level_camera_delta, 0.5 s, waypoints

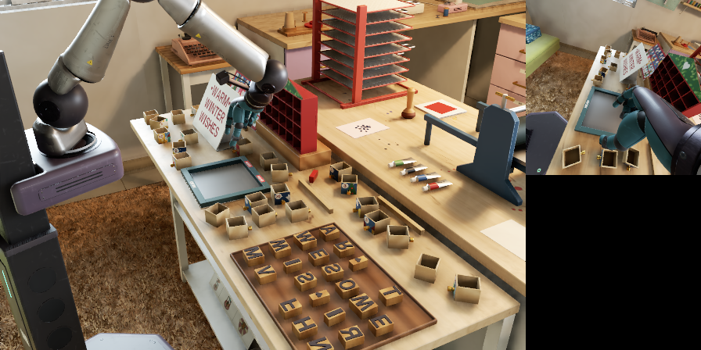R -101 583 1262, -34 94 -7, -21 0 98, 43, tips 15 7 124, 15 86 125, 6 44 75, -10 40 66, -22 39 59. Base. Camera 788, -1 49 87, 100 3 0

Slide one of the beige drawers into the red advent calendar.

R475636425488430520499t500501500i500499500m500500500r500500500l501500499 B500500500
